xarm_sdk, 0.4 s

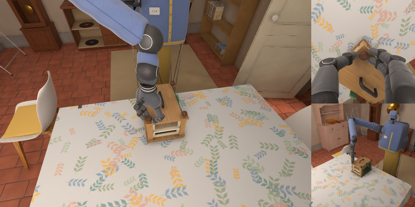R 831 -179 200, 0 0 -100, -72 -70 0, 31, tips 0 -28 177, 15 26 178, -15 26 178. Base. Camera 1288 -224 785, -67 11 -73, 16 99 0
arm.set_servo_cartesian([830.8, -179.2, 199.6, 179.8, 0.1, -45.7])
arm.set_gripper_position(176)
arm.move_thumb(0.0, -27.9, 176.5)
arm.move_index(15.2, 26.1, 178.0)
arm.move_middle(-15.2, 26.2, 177.9)
base.move(0.0, 0.0, 0.0)

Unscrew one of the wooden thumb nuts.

arm.set_servo_cartesian([830.7, -180.6, 199.4, 179.8, -0.4, -92.3])
arm.set_gripper_position(177)
arm.move_thumb(0.0, -27.9, 176.7)
arm.move_index(15.2, 26.0, 178.0)
arm.move_middle(-15.2, 25.8, 177.6)
base.move(0.1, 0.0, 0.0)
